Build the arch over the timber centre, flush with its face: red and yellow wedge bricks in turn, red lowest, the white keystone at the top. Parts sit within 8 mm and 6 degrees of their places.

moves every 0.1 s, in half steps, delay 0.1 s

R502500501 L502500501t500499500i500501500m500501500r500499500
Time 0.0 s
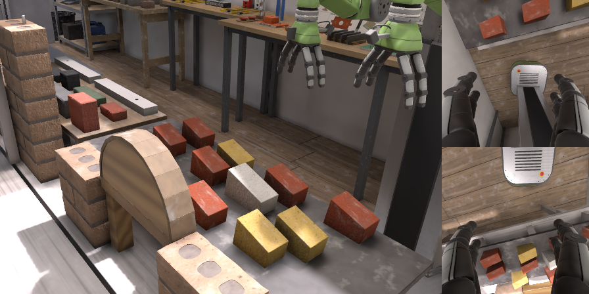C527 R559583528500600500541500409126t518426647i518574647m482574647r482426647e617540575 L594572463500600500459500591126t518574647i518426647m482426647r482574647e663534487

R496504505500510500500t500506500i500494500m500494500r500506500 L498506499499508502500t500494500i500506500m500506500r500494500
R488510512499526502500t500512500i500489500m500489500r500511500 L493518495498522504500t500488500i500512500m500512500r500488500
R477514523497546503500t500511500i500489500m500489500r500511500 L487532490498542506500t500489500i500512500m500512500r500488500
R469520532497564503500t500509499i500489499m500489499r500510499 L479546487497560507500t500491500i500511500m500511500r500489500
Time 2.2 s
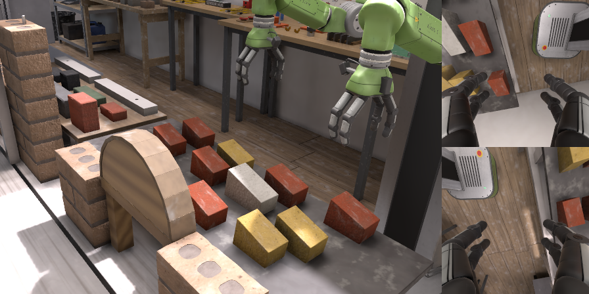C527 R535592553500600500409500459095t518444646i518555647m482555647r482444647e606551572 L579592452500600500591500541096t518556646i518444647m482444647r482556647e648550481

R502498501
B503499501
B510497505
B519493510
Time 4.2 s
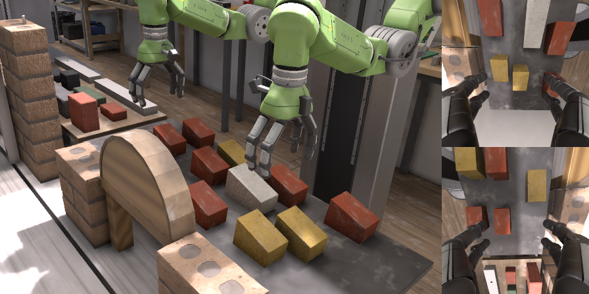C527 R463592507501600500422501438095t518444646i518556647m482556647r482444647e529551544 L531592421500600500578500562096t518556646i518444647m482444647r482556647e591550466

hold
hold
hold
hold
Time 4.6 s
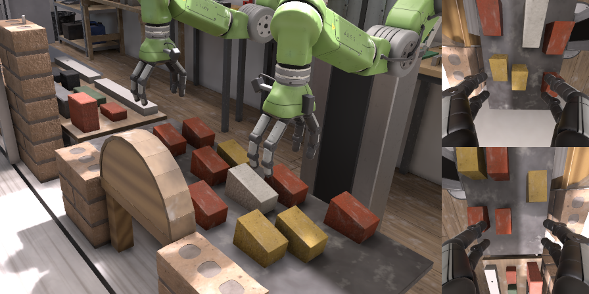C527 R464591508500600500422500438095t518444646i518556647m482556647r482444647e528551544 L532591421500600500578500562096t518556646i518444647m482444647r482556647e591550465

R500506500 L500506500
R503518502e502520501 L503518502e502518501
R505532504e500534500 L505532504e502534501
R503542502e500542500 L503542502e500542500
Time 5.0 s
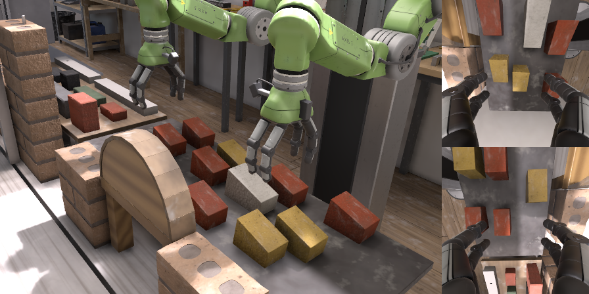C527 R464595507500600500422500438095t518444646i518556647m482556647r482444647e528552544 L532595421500600500578500562096t518556646i518444647m482444647r482556647e591552465

R500540500e498540499 L500540500e498542499
R500528500e498534499 L500528500e497534498
R500512500 L500512500
hold
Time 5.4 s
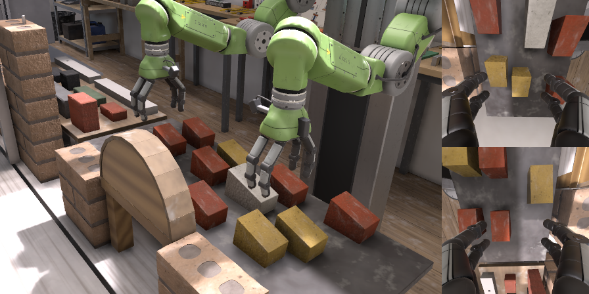C527 R464602507500600500422500438095t518444646i518556647m482556647r482444647e528561544 L531602421500600500578500562096t518556646i518444647m482444647r482556647e591560465

R503498502
hold
hold
L484506511t500496501i500502500m500502500r500498500
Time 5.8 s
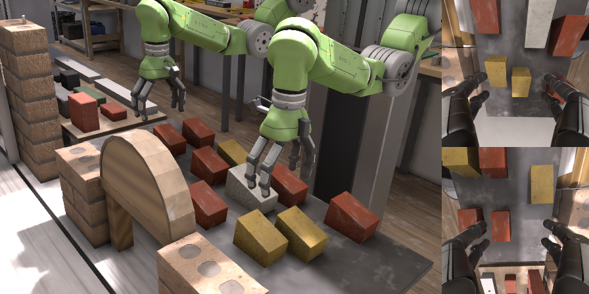C527 R464602508500600500422500438095t518444646i518556647m482556647r482444647e528561544 L532602421500600500578500562096t518556646i518444647m482444647r482556647e591561465

L464512521t500490501i500508500m500508500r500492500
L443518529t500488500i500511500m500511500r500489500
L425522539i500511500m500511500r500489500
L413526544i500504500m500504500r500496500
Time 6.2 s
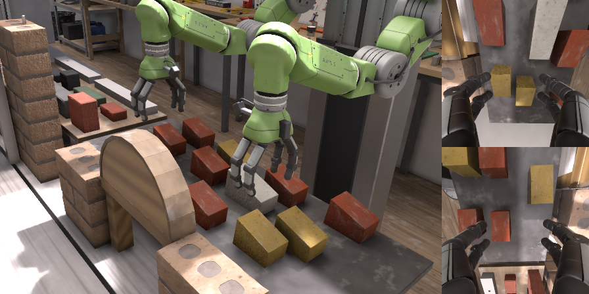C527 R464602507500600500422500438095t518444646i518556647m482556647r482444647e528561544 L522605425500600500578500562078t518546647i518452647m482452647r482548647e587561464

L408528548499498502500t500504500
L409528546t500497500i500514499m500514499r500486499
L417526543t500503500i500502500m500502500r500498500
L435520533t500497500
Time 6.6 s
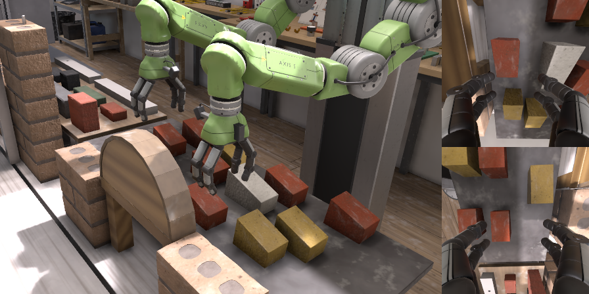C527 R464602507500600500422500438095t518444646i518556647m482556647r482444647e528561544 L503612435501600500578499563068t518544647i518461647m482461647r482539647e575560462

L453512525m500495500e466502499
L477506513e483504499
Le496502499
L502498501
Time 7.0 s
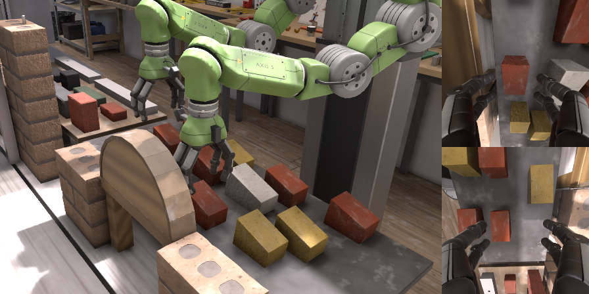C527 R464602508500600500422500438095t518444646i518556647m482556647r482444647e528562544 L494614439501600500578500563070t518543647i518458647m482458647r482542647e567560462

hold
hold
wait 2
L504498501
hold
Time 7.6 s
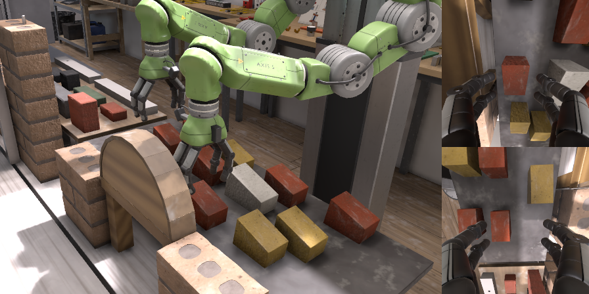C527 R464602508500600500422500438095t518444646i518556647m482556647r482444647e528562544 L494614440500600500578500563070t518543647i518457647m482457647r482543647e567560462

hold
hold
L500512500
L498528499
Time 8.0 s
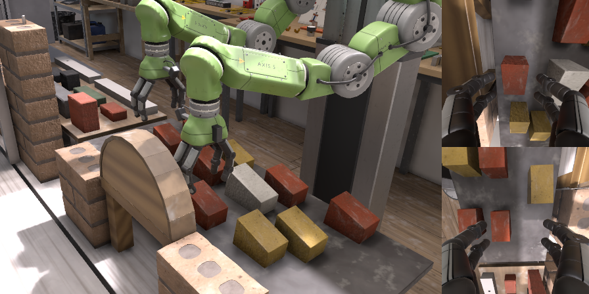C527 R464602508500600500422500438095t518444646i518556647m482556647r482444647e528562544 L494614440500600500578500563070t518543647i518457647m482457647r482543647e568560462

L501540498
L501546498
L501548498
L503546500
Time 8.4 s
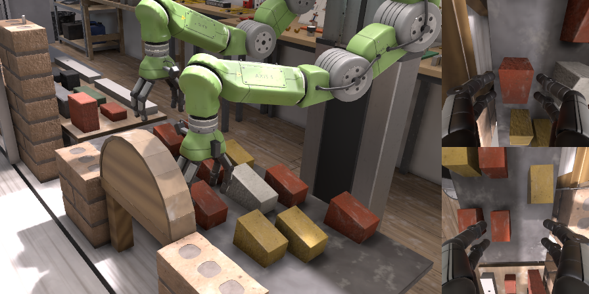C527 R464602508500600500422500438095t518444646i518556647m482556647r482444647e528562544 L494624439500600500578500563070t518543647i518457647m482457647r482543647e568562462

L502536501
L502524501
L502512501
hold
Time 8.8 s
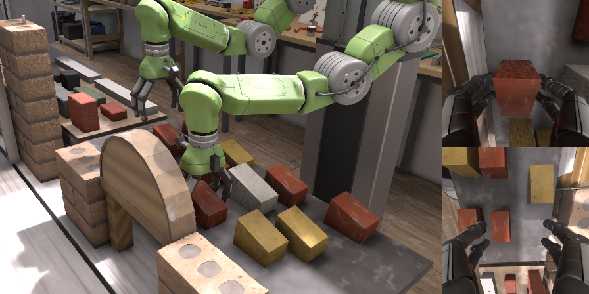C527 R464602508500600500422500438095t518444646i518556647m482556647r482444647e528562544 L494631439500600500578500563070t518543647i518457647m482457647r482543647e567564462

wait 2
Rt500508500i500495500m500495500r500505500 Lt500494500i500505500m500506500r500495500
Rt500513500i500489500m500489500r500511500 Lt500489500i500511500m500511500r500489500
Ri500488500m500488500r500512500 Lt500488500i500512500m500512500r500488500
Rt500501500i500495500m500495500r500505500 Lt500496499i500506499m500506499r500494499
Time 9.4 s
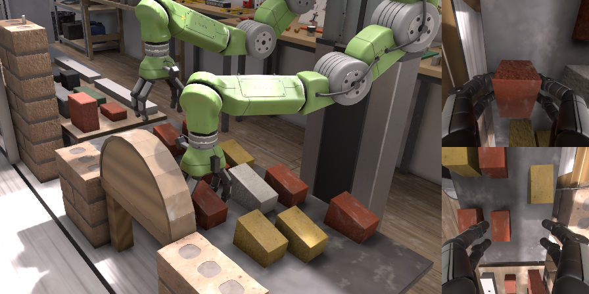C527 R464602508500600500422500438084t518451647i518551647m482551647r482448647e528562544 L494631439500600500578500563061t518538647i518461647m482462647r482539647e568564462

Rt500511499i500480498m500480498r500520498 L503498500t500486497i500520495m500520495r500480495
Rt500496500i500498500m500498500r500502500 Lt500473491i500538486m500538486r500462486
Rt500499500 Lt500465486i500547477m500548477r500452477
Rt500499500i500505500m500505500r500495500 Li500546478m500547478r500453478
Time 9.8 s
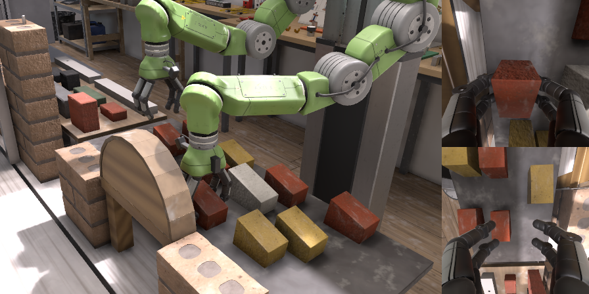C527 R464602508500600500422500438060t518460646i518536646m482536646r482464646e528562544 L494631439500600500578500563050t518533646i518467646m482467646r482533646e568564462

Rt500502500i500503500m500503500r500497500
Lt500467487
R502502507498500499500 L504488498
R502510517494500495500i500501500m500501500 L509472492
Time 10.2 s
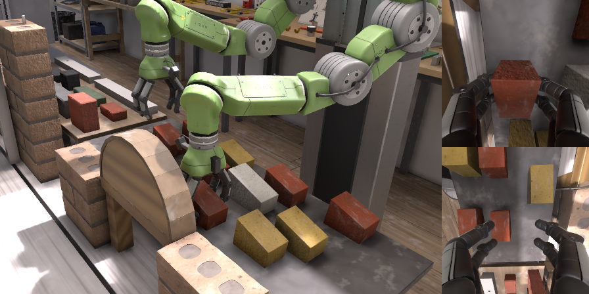C527 R464602508500600500422500438068t518458646i518542646m482542646r482458646e528562544 L494631439500600500578500563049t518532646i518467646m482467646r482532646e568564462

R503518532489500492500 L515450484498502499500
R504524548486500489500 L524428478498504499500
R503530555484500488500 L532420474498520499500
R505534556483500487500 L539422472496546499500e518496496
